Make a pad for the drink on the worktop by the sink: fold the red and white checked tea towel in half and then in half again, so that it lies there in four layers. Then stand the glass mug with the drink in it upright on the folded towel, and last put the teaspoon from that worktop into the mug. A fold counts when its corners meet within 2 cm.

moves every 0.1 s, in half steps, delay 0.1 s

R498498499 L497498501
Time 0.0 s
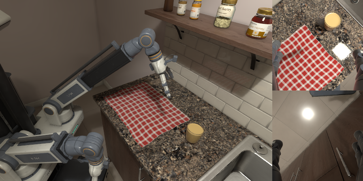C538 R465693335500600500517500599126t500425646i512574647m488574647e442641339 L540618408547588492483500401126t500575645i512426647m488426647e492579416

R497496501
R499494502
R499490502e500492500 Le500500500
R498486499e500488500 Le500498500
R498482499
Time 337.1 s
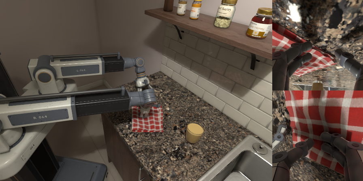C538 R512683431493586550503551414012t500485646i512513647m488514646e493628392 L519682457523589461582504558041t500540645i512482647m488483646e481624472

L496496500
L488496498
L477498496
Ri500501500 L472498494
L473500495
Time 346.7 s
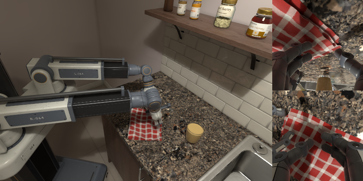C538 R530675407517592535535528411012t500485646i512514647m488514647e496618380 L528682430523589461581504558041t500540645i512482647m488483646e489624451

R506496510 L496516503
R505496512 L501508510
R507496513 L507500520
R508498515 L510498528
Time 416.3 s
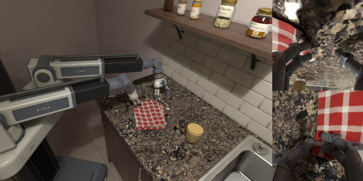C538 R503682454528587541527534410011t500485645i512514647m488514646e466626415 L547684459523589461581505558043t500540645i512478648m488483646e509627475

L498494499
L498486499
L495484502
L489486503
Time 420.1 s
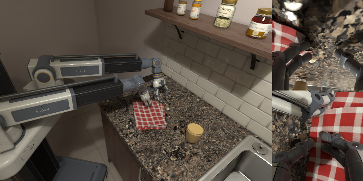C538 R520683454528587541527534410011t500485645i512514647m488514646e482627416 L545684460523589461581505558043t500540645i512478648m488483646e507627476

R489498499
R487498500
R487498500m500500501
hold
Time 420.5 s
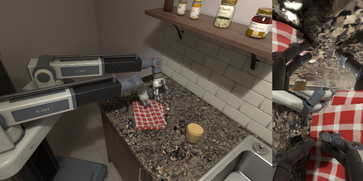C538 R518683454528587541527534410011t500485645i512514647m488514646e479627416 L545684460523589461581505558043t500540645i512478648m488483646e507627476

hold
hold
R495498497
R489498496
R486498497
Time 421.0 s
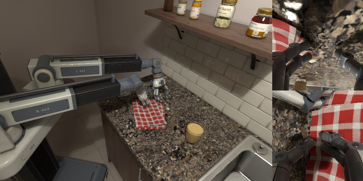C538 R517683454528587541527534410011t500485645i512514647m488514647e478627416 L545684460523589461581505558043t500540645i512478648m488483646e507627476

R485498494
R485498494
R485498494
R486498497
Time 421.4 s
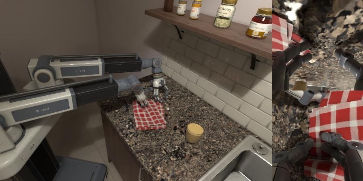C538 R514683453528587541527534410011t500485645i512514647m488514647e475627415 L545684460523589461581505558043t500540645i512478648m488483646e507627476

R486498497m500501500
hold
hold
hold
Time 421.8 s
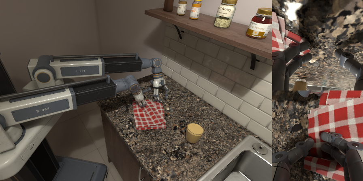C538 R512683452528587541527534410011t500485645i512514647m488514647e474627414 L545684460523589461581505558043t500540645i512478648m488483646e507627476

R501488498m500501500
R505480498
R520482502
R537488504
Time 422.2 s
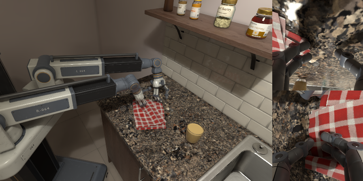C538 R513680452528587541527534410012t500485645i512514647m488515647e476625414 L545684460523589461581505558042t500540645i512478648m488483646e507627476

R545494504m500499500
R545498504
R534504505
R520510502
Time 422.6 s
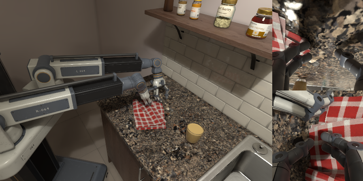C538 R522680453527587541527534410011t500485645i512514647m488514647e485625416 L545684460523589461581505558043t500540645i512478648m488483646e507627476

R507512499
R501510498
R498506499
hold
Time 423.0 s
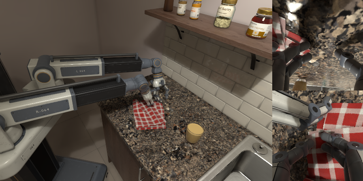C538 R524683454528587541527534410011t500485645i512514647m488514647e486627416 L545684460523589461581505558043t500540645i512478648m488483646e507627476

hold
Rm500501500
hold
R492498498
R486498497
R484498496
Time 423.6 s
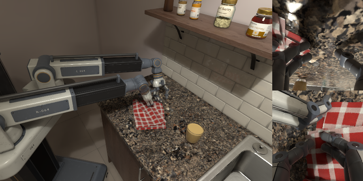C538 R523683453528587541527534410011t500485645i512514647m488514646e484627416 L545684460523589461581505558043t500540645i512478648m488483646e507627476

R484498496
R484498496
R484498496m500501500
R484498496
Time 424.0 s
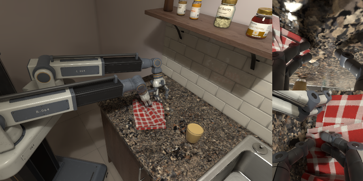C538 R520683453528587541527534410011t500485645i512514647m488514646e481627415 L545684460523589461581505558043t500540645i512478648m488483646e507627476

R485498494
R490498497m500501501
hold
R498498499
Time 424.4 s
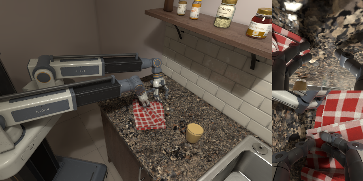C538 R518683452528587541527534410012t500485645i512514647m488514647e479627414 L545684460523589461581505558043t500540645i512478648m488483646e507627476

hold
hold
R494498499
R488498498m500501500
R484498496
